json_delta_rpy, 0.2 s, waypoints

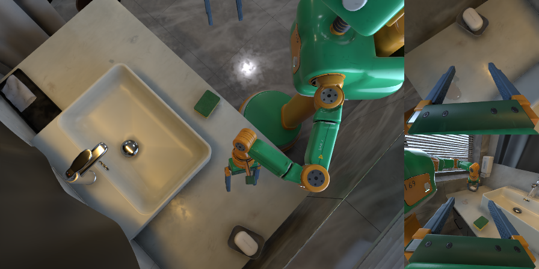R 347 -89 305, -14 97 -18, 99 14 -2, 80. L 294 407 121, -4 51 -86, 97 22 8, 80. Camera 414 422 1109, 1 -19 -98, -100 1 -1

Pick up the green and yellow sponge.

{"right": {"position": {"x": 0.1, "y": -0.3, "z": -0.2}, "rotation": {"roll": 0.0, "pitch": -0.1, "yaw": -0.1}}, "left": {"position": {"x": 1.9, "y": -53.4, "z": 1.8}, "rotation": {"roll": -1.1, "pitch": 1.5, "yaw": -7.5}}}
